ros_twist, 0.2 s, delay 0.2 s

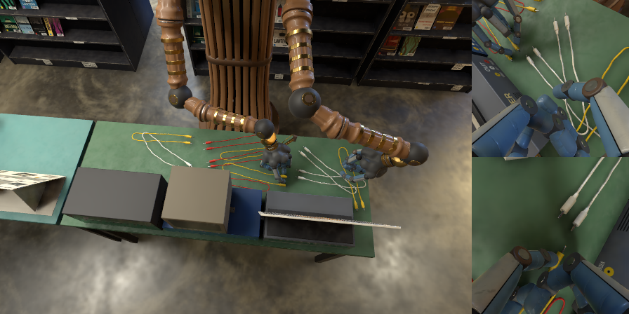R 595 272 813, 30 40 -87, 95 -21 23, 21, tips 0 3 171, -26 0 114, 1 43 185, -34 0 132. L 607 512 936, -10 -57 -82, -98 18 0, 21, tips 0 19 176, -25 0 114, 0 -22 179, 12 0 157. Base. Camera 1098 122 2061, -41 -6 -91, -9 100 -3

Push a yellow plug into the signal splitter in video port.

right_twist: {linear: {x: 0.003, y: 0.001, z: 0.006}, angular: {x: -0.03, y: -0.21, z: -0.10}}
right_gripper: {position: 0.012}
right_thumb: {thumb_x: 0.000, thumb_y: 0.000, thumb_z: 0.000}
right_index: {index_x: 0.000, index_y: 0.000, index_z: 0.000}
right_middle: {middle_x: -0.005, middle_y: 0.027, middle_z: 0.005}
right_ring: {ring_x: 0.000, ring_y: 0.000, ring_z: 0.000}
left_twist: {linear: {x: 0.000, y: 0.000, z: 0.000}, angular: {x: 0.00, y: 0.00, z: 0.00}}
left_gripper: {position: 0.021}
left_thumb: {thumb_x: 0.000, thumb_y: 0.000, thumb_z: 0.000}
left_index: {index_x: 0.000, index_y: 0.000, index_z: 0.000}
left_middle: {middle_x: 0.000, middle_y: 0.000, middle_z: 0.000}
left_ring: {ring_x: 0.000, ring_y: 0.000, ring_z: 0.000}
cmd_vel: {linear: {x: 0.000, y: 0.000}, angular: {z: 0.00}}
